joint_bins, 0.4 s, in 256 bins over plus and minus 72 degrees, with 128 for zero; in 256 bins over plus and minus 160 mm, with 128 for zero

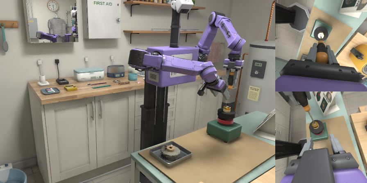R joints 109 51 69 108 -32 -55 -36, 486 -55 307, 1 71 -71, 100 -2 0, 60. L joints 160 1 29 102 8 -73 -22, 454 73 364, 0 1 -100, 97 24 0, 30. Torso joints 807. Base. Camera 1137 -1088 657, -77 56 -29, 58 81 2

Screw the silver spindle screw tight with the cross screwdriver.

128 128 128 128 128 128 128 162 128 128 128 129 127 129 128 57 128 128 128 128
